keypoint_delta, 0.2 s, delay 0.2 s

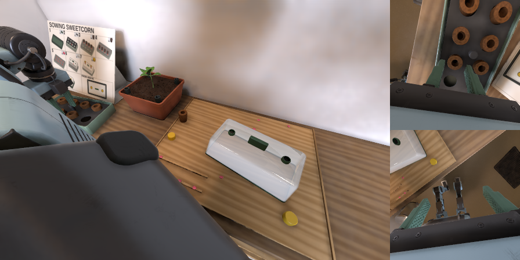R 239 139 -37, 0 100 0, 70 0 -72, 110. L -474 327 411, -13 99 4, 26 0 96, 42. Base. Head 46 48. Camera 410, 0 74 67, 100 0 0

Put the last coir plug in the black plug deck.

R500500500 L547462489516501504492501503 B500500500
